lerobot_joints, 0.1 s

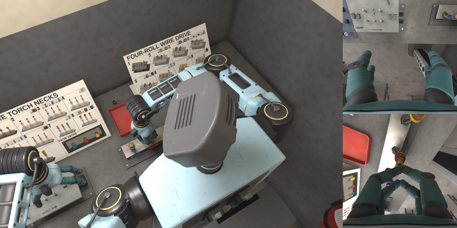R joints 78 8 -92 102 -102 88 73, 345 63 158, -1 1 -100, -93 -37 1, 0, tips 18 0 127, 19 7 129, -19 5 130, -19 -5 130. L joints 63 125 -44 142 -62 92 -66, 244 375 333, 0 0 -100, 0 -100 0, 112, tips 19 66 131, 19 -66 131, -19 -66 131, -19 66 131. Torso joints 784. Base. Camera -88 165 1079, 45 -23 -86, -49 -87 -2
{"right_j1.pos": 78.1, "right_j2.pos": 8.0, "right_j3.pos": -92.1, "right_j4.pos": 101.7, "right_j5.pos": -101.9, "right_j6.pos": 88.2, "right_j7.pos": 72.6, "right_grip.pos": 0, "right_thumb_x.pos": 17.9, "right_thumb_y.pos": 0.2, "right_thumb_z.pos": 126.8, "right_index_x.pos": 18.6, "right_index_y.pos": 6.8, "right_index_z.pos": 129.3, "right_middle_x.pos": -18.6, "right_middle_y.pos": 5.0, "right_middle_z.pos": 129.7, "right_ring_x.pos": -18.6, "right_ring_y.pos": -4.7, "right_ring_z.pos": 129.5, "left_j1.pos": 62.8, "left_j2.pos": 124.7, "left_j3.pos": -43.6, "left_j4.pos": 141.9, "left_j5.pos": -62.3, "left_j6.pos": 91.9, "left_j7.pos": -66.1, "left_grip.pos": 100, "left_thumb_x.pos": 18.6, "left_thumb_y.pos": 66.1, "left_thumb_z.pos": 131.0, "left_index_x.pos": 18.6, "left_index_y.pos": -66.1, "left_index_z.pos": 131.0, "left_middle_x.pos": -18.6, "left_middle_y.pos": -66.1, "left_middle_z.pos": 131.0, "left_ring_x.pos": -18.6, "left_ring_y.pos": 66.1, "left_ring_z.pos": 131.0, "t1.pos": 784.5, "forward.pos": 0.0, "left.pos": 0.0, "turn_left.pos": 0.0}

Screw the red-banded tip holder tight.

{"right_j1.pos": 78.2, "right_j2.pos": 7.8, "right_j3.pos": -92.0, "right_j4.pos": 101.4, "right_j5.pos": -101.8, "right_j6.pos": 88.3, "right_j7.pos": 72.5, "right_grip.pos": 11, "right_thumb_x.pos": 18.9, "right_thumb_y.pos": -18.8, "right_thumb_z.pos": 130.8, "right_index_x.pos": 18.6, "right_index_y.pos": 18.8, "right_index_z.pos": 130.3, "right_middle_x.pos": -18.6, "right_middle_y.pos": 19.0, "right_middle_z.pos": 130.7, "right_ring_x.pos": -18.6, "right_ring_y.pos": -18.7, "right_ring_z.pos": 130.5, "left_j1.pos": 62.7, "left_j2.pos": 124.6, "left_j3.pos": -43.5, "left_j4.pos": 141.9, "left_j5.pos": -62.4, "left_j6.pos": 91.9, "left_j7.pos": -66.0, "left_grip.pos": 100, "left_thumb_x.pos": 18.6, "left_thumb_y.pos": 66.1, "left_thumb_z.pos": 131.0, "left_index_x.pos": 18.6, "left_index_y.pos": -66.1, "left_index_z.pos": 131.0, "left_middle_x.pos": -18.6, "left_middle_y.pos": -66.1, "left_middle_z.pos": 131.0, "left_ring_x.pos": -18.6, "left_ring_y.pos": 66.1, "left_ring_z.pos": 131.0, "t1.pos": 784.5, "forward.pos": 0.0, "left.pos": 0.1, "turn_left.pos": 0.0}
